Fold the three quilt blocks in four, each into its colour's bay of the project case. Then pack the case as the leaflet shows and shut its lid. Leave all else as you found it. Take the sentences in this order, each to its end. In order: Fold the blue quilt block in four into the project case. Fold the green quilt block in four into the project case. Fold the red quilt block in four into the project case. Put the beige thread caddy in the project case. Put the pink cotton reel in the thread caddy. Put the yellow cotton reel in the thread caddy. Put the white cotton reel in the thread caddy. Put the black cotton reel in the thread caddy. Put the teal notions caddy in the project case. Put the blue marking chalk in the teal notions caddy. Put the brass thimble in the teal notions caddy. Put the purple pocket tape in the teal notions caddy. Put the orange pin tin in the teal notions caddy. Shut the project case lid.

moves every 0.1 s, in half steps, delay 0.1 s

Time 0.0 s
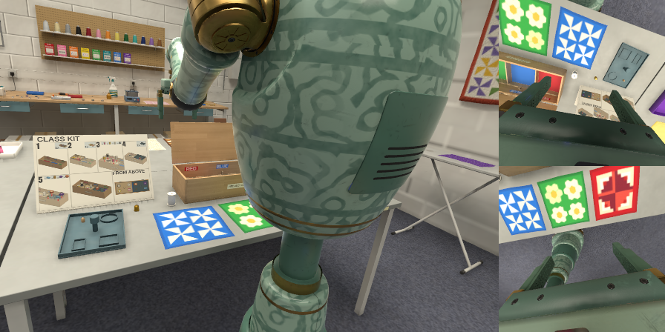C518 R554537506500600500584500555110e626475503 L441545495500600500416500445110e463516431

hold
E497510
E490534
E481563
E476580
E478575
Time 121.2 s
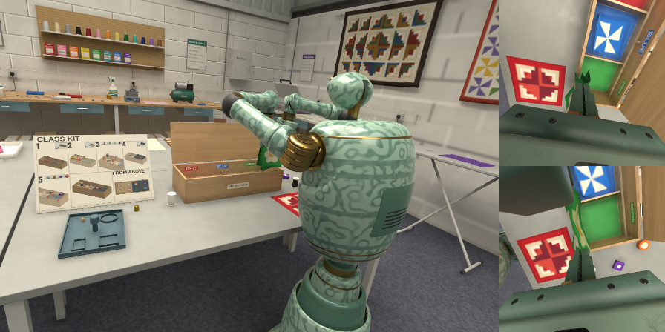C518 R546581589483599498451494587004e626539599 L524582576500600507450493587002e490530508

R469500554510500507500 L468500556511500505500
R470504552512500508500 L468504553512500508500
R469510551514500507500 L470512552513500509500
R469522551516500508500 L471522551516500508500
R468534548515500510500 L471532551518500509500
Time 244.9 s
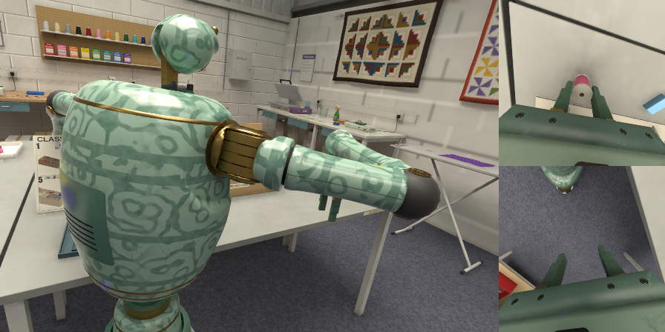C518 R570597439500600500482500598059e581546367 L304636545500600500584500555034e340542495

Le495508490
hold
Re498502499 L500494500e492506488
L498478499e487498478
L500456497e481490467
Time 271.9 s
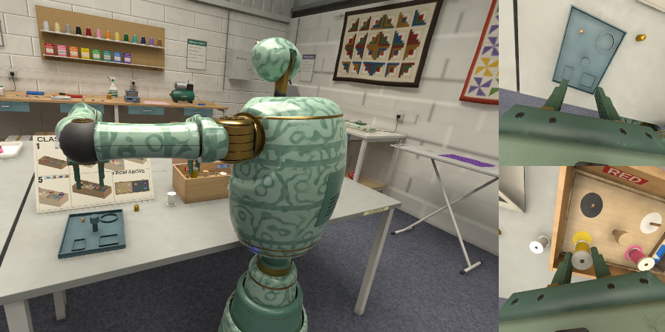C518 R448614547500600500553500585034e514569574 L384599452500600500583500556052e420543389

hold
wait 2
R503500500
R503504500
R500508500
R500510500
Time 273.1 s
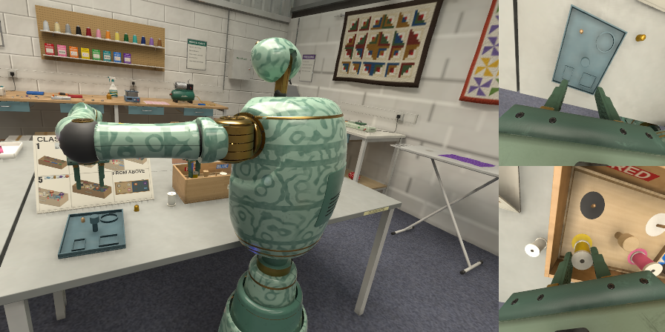C518 R448618547500600500553500585034e515572573 L384599452500600500583500556052e420543389

R501510499
R501510499
R501510499
R501512501
R501510501
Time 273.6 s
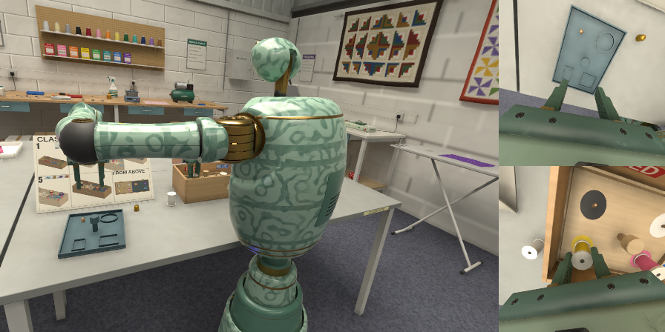C518 R448621547500600500553500585034e515573573 L384599452500600500583500556052e420543389

R501510499
R501510499
R500510500
R500498500
hold
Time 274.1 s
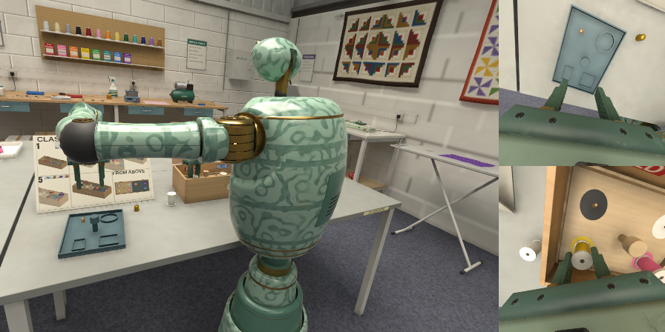C518 R448623547500600500553500585034e516574572 L384599452500600500583500556052e420543389

hold
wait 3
R500500500500500500514
R501500499500500500512
hold
hold
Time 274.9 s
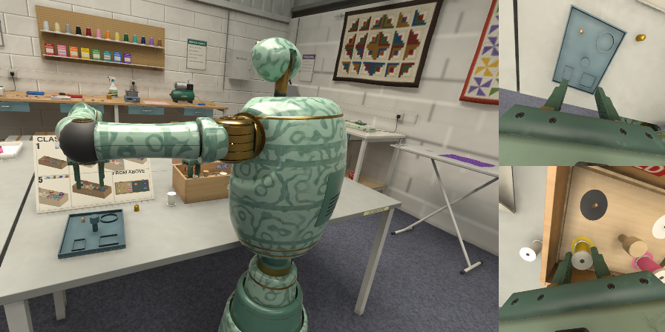C518 R448623547500600500553500585034e516574572 L384599452500600500583500556052e420543389

hold
hold
hold
hold
R501486501
R501466501
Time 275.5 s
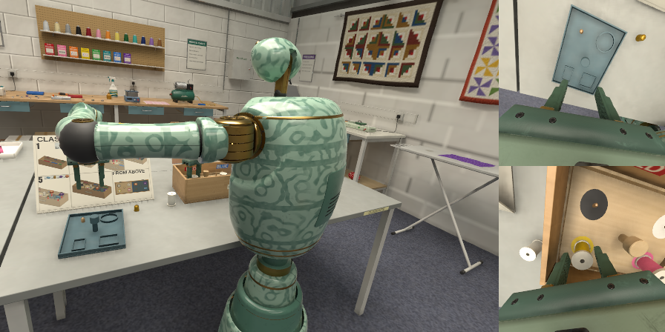C518 R448623547500600500553500585046e516574572 L384599452500600500583500556052e420543389

R501450501500498500505
R500440500500494500500
R499444496500486500500
R494458489500476500500
R490470482500468500500
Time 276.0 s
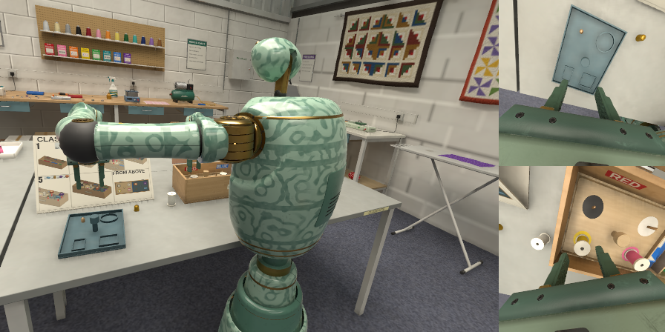C518 R448610546499600500546500589051e514567575 L384599452500600500583500556052e420543389

R484476476499466499500
R480482475501466499504e473498476
R480488472500468500500e473504474
R481496471500468500500
R478500471500466500497
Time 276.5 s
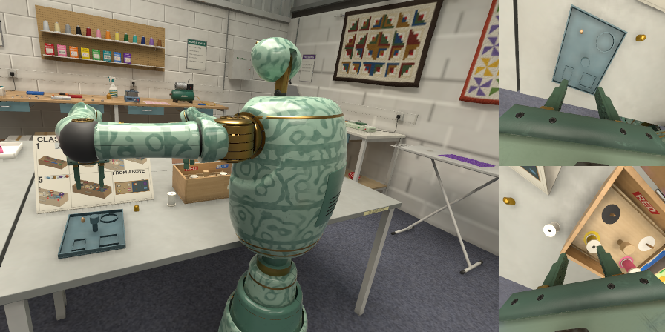C518 R443605540500600500517500598055e508565571 L384599452500600500583500556052e420543389

R477502466500466500500
R478504462500468500500
R477506461501468501500
R477508461501466501500
R477512464500466500500
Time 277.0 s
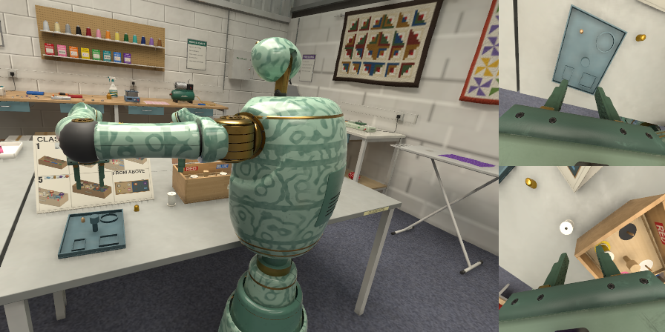C518 R437606530500600500486500599052e501566563 L384599452500600500583500556052e420543389

R480516466499466501505e482522461
R480520472499468501500e487526462
R484524479500470500497
R487542485501474501500
R489566489500480503500
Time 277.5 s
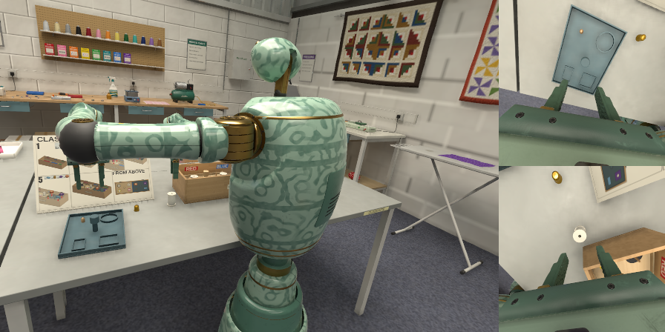C518 R431612523501600500457500590054e496571552 L384599452500600500583500556052e420543389

R493584493500486503500
R497590497500492500500
R500578500500498500497
R500558500
R501536499500500503500
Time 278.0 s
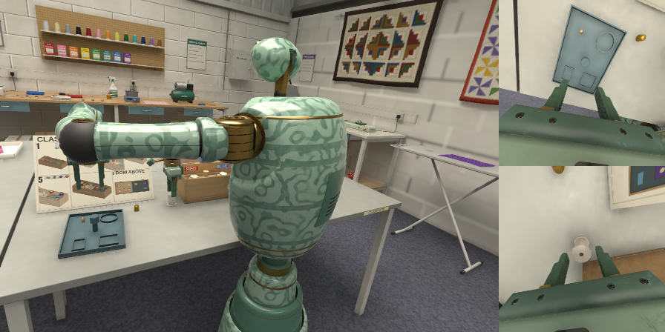C518 R430633522501600500449501586051e498581545 L384599452500600500583500556052e420543389

R503516500
R501504501501500501500
hold
hold
hold
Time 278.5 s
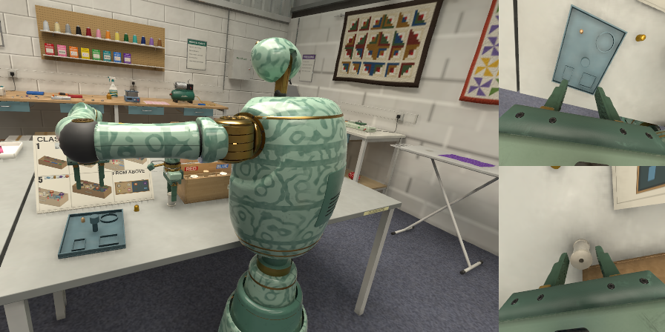C518 R430636522500600500449500586051e499583544 L384599452500600500583500556052e420543389

R501498501500500500460
R500498500500500500460
R501498499500500500460
R501498499500500500490
R501500501500500500490
R500500500500500500490
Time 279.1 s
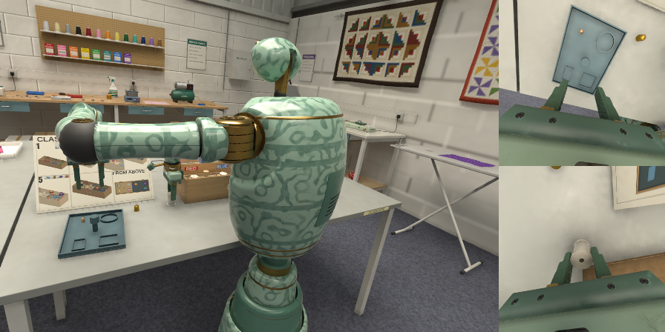C518 R430636522500600500449500586035e499583544 L384599452500600500583500556052e420543389

hold
hold
hold
R500476500
R499452499
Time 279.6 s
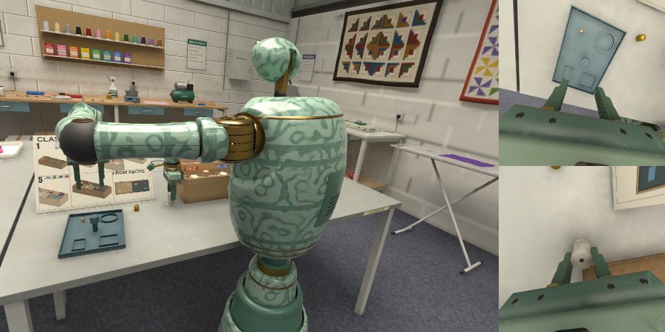C518 R430636522500600500449500586035e498583544 L384599452500600500583500556052e420543389

R499426499
R499408499500502500500
R504396504499510499500
R513394513499518499500
R522408524499522499500
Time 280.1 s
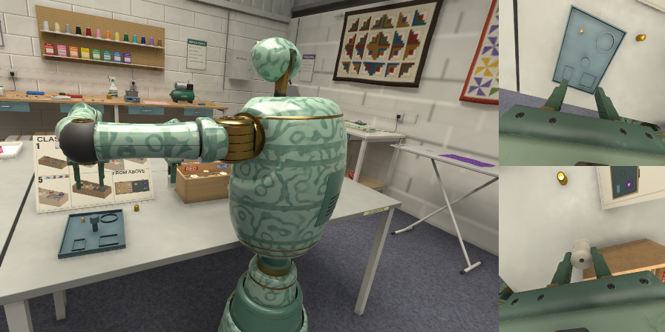C518 R430613522499600500453500588035e496574549 L384599452500600500583500556052e420543389

R526430534500526497500
R530458541500530497500
R533478546501534499500e528484546
R536490552500534500500
R538494556499534499500
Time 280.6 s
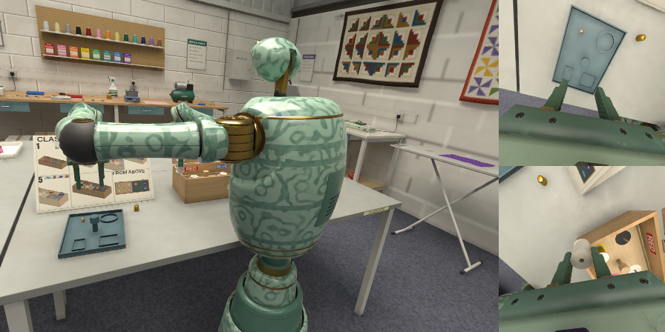C518 R437600532499600500478499598035e499564562 L384599452500600500583500556052e420543389

R541494562499534499500
R542494566499534499500
R544496567500534500500e550494546
R544500567501532499500e552498542
R544502570501532499500e554498539
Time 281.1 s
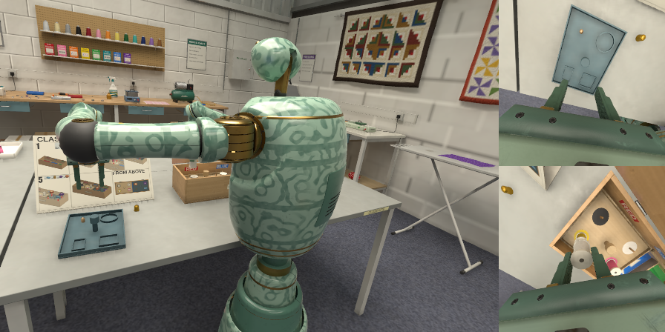C518 R448599549499600500510500600035e512562575 L384599452500600500583500556052e420543389

R544504576500532500500
R547508581500530500500
R548512586499530499500
R550514590499530499500
R550516590501530499500e561508520
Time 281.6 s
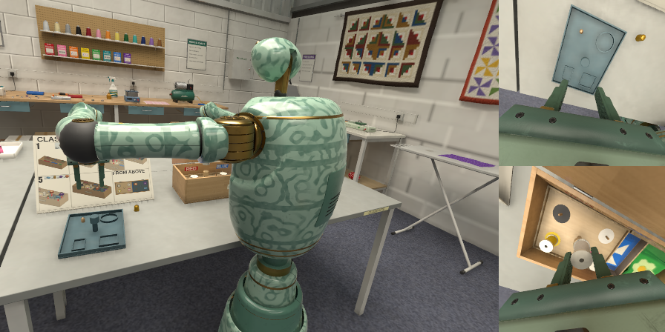C518 R460601571500600499538501593035e528561585 L384599452500600500583500556052e420543389

R539516574503524500500
R529512553503518500500
R515506528
R506502508
R501500501500500500500
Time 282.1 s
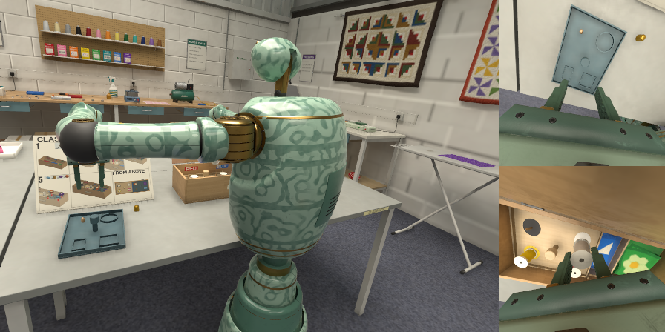C518 R468605585500600500552500585035e539563589 L384599452500600500583500556052e420543389

hold
R501500499
R504504496
R510512493
R513520493
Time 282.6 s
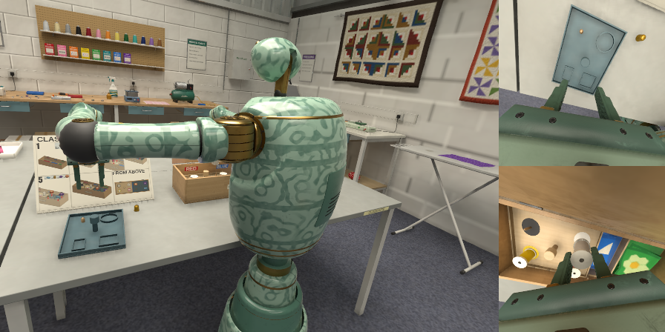C518 R468606585500600500552500585035e539563589 L384599452500600500583500556052e420543389

R514528491
R511532494
R507530496
R501524499
R500518500
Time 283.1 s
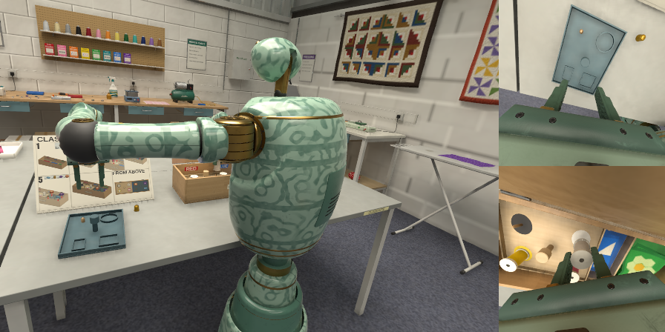C518 R471613584500600500552500585035e543567588 L384599452500600500583500556052e420543389

hold
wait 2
R501500499
hold
R503502497
R501506499
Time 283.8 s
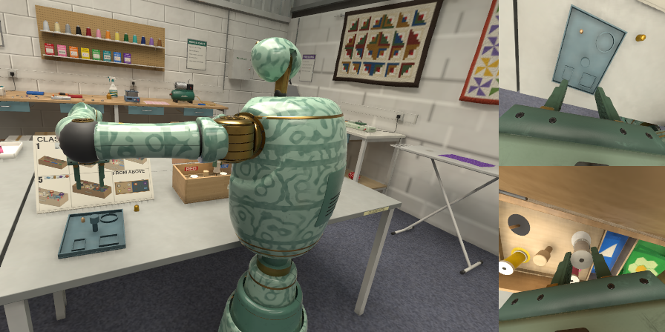C518 R471615584500600500552500585035e543568587 L384599452500600500583500556052e420543389

R501510499
R501510499
R501510499
R503510500
R500510500
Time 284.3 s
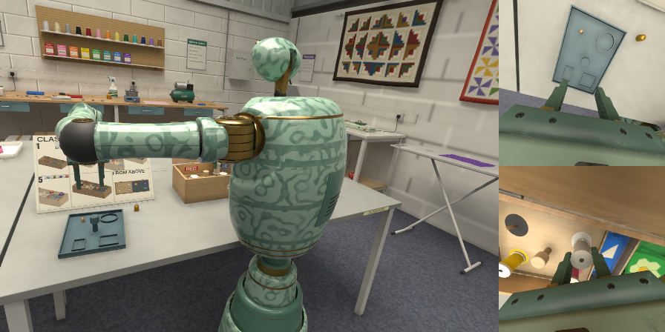C518 R471618583500600500552500585035e543569587 L384599452500600500583500556052e420543389

R500510500
R500510500
R501510501
R501510501
R501510499
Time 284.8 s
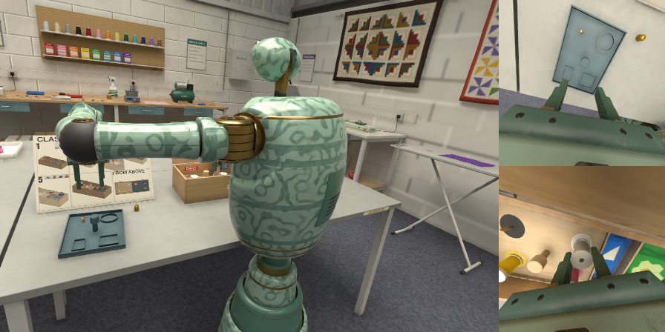C518 R471621584500600500552500585035e543571586 L384599452500600500583500556052e420543389

R501510499
R501512499
R503512500
R503510500
R500500500
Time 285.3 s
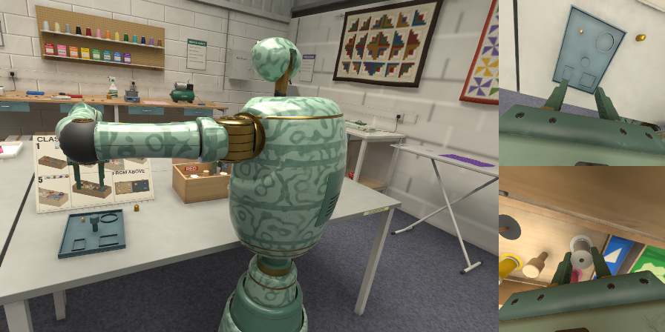C518 R471624583500600500552500585035e543572586 L384599452500600500583500556052e420543389

hold
hold
hold
hold
hold
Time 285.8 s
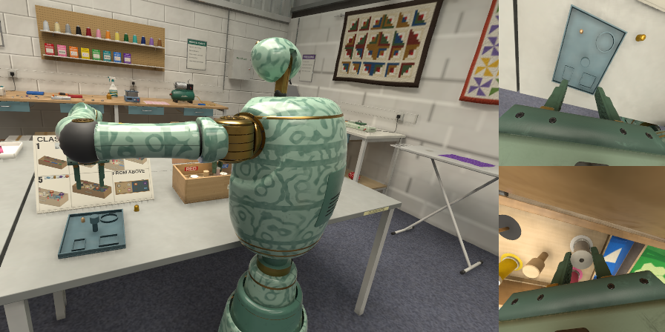C518 R471624583500600500552500585035e543572586 L384599452500600500583500556052e420543389

R503500500500500500514
R503500500500500500511
R500498500
R500482500
R500462500
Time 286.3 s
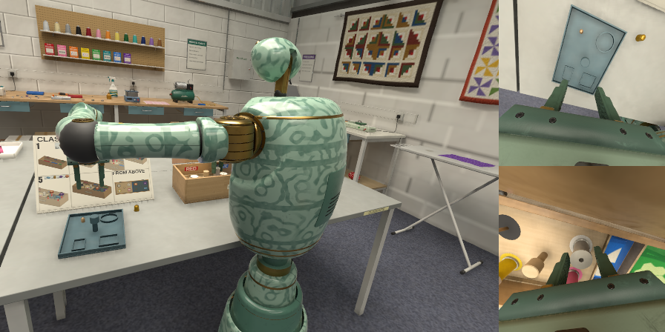C518 R471623584500600500552500585046e543572586 L384599452500600500583500556052e420543389

R503444500
R508432500500500500505
R535434504
R569444506
R591462510
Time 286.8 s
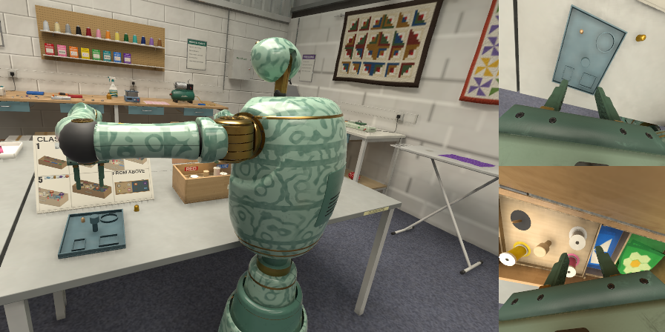C518 R476608584499600501552500585051e546564589 L383599452500600500583500556052e420543389

R595480514
R594492515
R589498517499500499503
R589502520
R592502523
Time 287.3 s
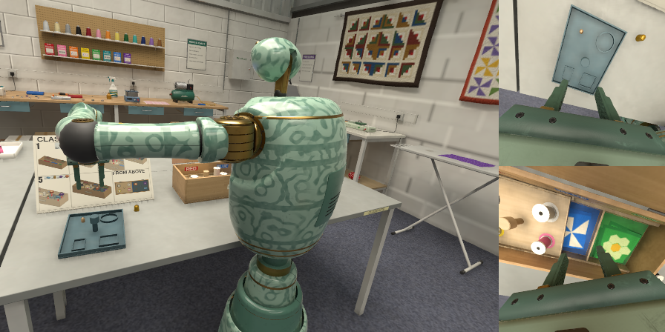C518 R500604588499600501552500585054e570555592 L384599452500600500583500556052e420543389

R592502523
R592500525
R592500525
R592500525499500499505
R591500527
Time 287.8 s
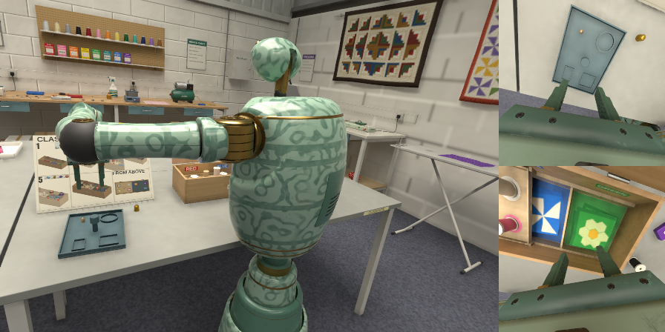C518 R524605594499600500552500585054e594540586 L384599452500600500583500556052e420543389

R588500527
R588502527
R590504525
R592504528
R597506530
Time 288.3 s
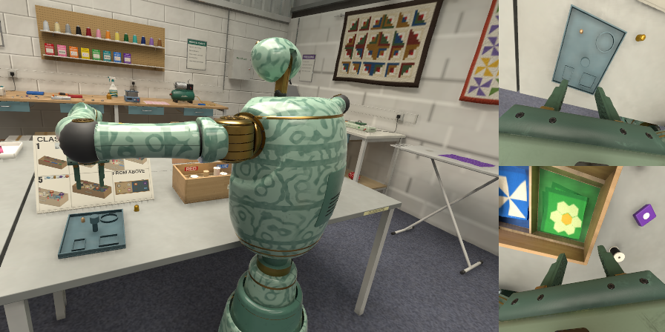C518 R548606602500600500552500585059e607522574 L384599452500600500583500556052e420543389

R599510530500502500503
R602516529e531488463
R591522527500500500494
R574528521500500500493
R551546513
